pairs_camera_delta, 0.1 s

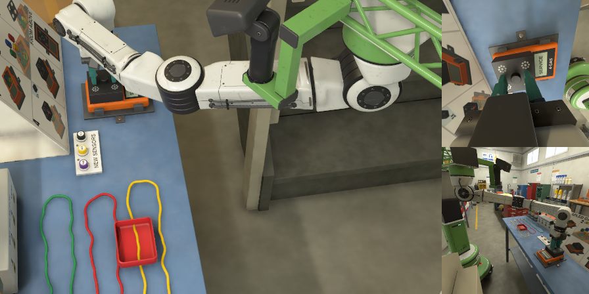R -295 -177 1826, -4 62 78, 98 -12 14, 38. Base. Camera 1417, 4 -62 -78

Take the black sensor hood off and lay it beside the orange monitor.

grip=-38
